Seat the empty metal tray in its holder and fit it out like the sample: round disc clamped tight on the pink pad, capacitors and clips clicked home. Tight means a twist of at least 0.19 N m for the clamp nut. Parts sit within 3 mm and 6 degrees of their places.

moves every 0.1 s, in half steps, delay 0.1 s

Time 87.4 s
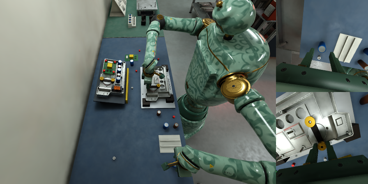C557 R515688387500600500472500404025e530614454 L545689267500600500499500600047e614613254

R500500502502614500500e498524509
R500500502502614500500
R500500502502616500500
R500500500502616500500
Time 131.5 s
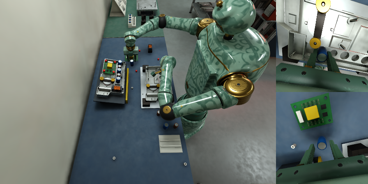C557 R484696458500600500600500499046e544635497 L542694392500600500499500600028e536656322

R500510500
hold
R502500500
R502500500500500500478 L500500500500500500515
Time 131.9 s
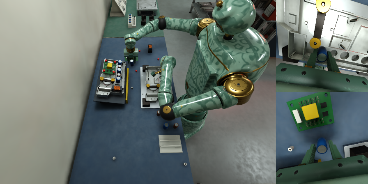C557 R484699458501600500600499499040e544637496 L542694392500600500499500600028e536656322

R500500500 L500500500500500500509
hold
hold
R500496500 L500496500
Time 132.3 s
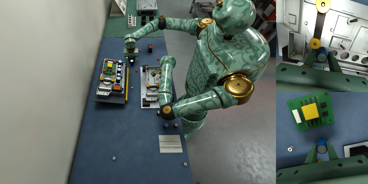C557 R484700458501600500600499499028e544637496 L542694392500600500499500600037e536656322

R500480500 L500478498
R500458500 L500456492e486466495
R502432500 L502446467
R504412499 L501448438500500500503
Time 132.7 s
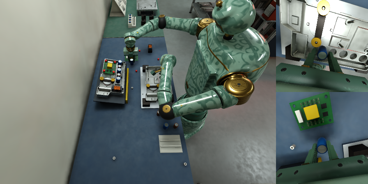C557 R484695458500600500600500499028e544635497 L542689392500600500500500600037e535652321

R513406493 L498466416
R528414487500498500500 L497488404e527494407
R554440477500492500500 L495498401e540506402
R578468467500488498500 L490500400e550506401
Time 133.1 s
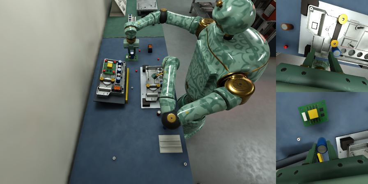C557 R487676456500600500600500500028e544625499 L541682375500600501500499600040e537645305

R592488461500488498500 L486500398e558504406
R593496459500488498500 L484502399498500499503
R593500459500488498500 L486502398
R595500459499488496500 L494500397
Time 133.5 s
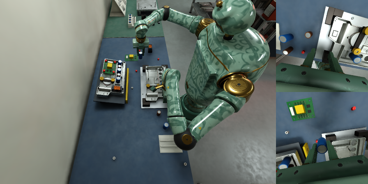C557 R505672448499600500600501509028e549624505 L538682353500600501500499600043e549647284

R597498460499488496500 L504500398
R595498461500488498500 L511502399498500500503e591494433
R593504459500488498500 L514508404
R589512460500488498500 L514518414
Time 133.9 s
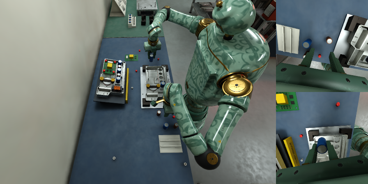C557 R525672440499600501598501518028e550625506 L538682331500600501500499600046e568645267

R573538470498490499500 L511530444
R551562480498494499500 L506536474
R526564490 L501526494
R509550496
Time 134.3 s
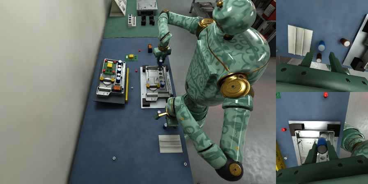C557 R540680433499600500597500525028e549631504 L541688319501600500500500600046e582644260

R504526499 L502500500500502502500
R502506500500500500500
L502498500500500500500
hold
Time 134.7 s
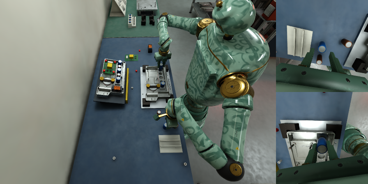C557 R541687433500600500597500525028e549636504 L541689318500600500501500600046e583644260

L500500500
R500500500
R500502502
R499506504
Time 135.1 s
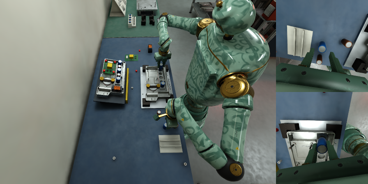C557 R541687433500600500597500525028e549635504 L541689318500600500500500600046e583644260

R499508502
R500510500
R502510500
R502510500
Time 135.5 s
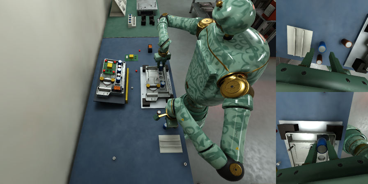C557 R541689433500600500597500525028e550636504 L541689318500600500500500600046e583644260

R500510500
R500510500
R500512500
R500512500
